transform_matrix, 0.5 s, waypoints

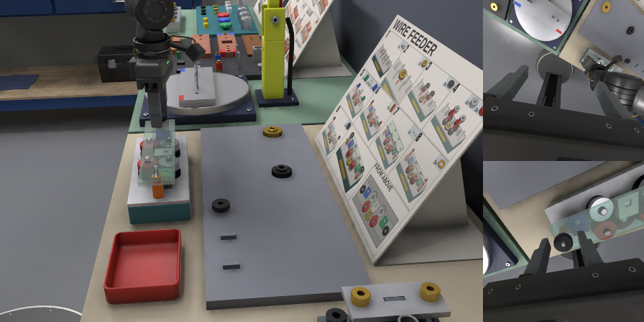R 406 -157 98, 0 0 -100, -43 -90 0, 46. L 457 -10 447, 0 0 -100, 0 -100 0, 110. Camera 196 -1110 504, 33 82 -47, 93 -38 -2
right matrix: 0.901 -0.433 -0.003 0.406 -0.433 -0.901 0.001 -0.157 -0.003 0.001 -1.000 0.098; gripper: 0.046
left matrix: 1.000 0.000 -0.001 0.457 0.000 -1.000 0.001 -0.010 -0.001 -0.001 -1.000 0.447; gripper: 0.110

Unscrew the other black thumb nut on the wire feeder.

right matrix: 0.905 -0.425 -0.003 0.405 -0.425 -0.905 0.000 -0.157 -0.003 0.001 -1.000 0.097; gripper: 0.043
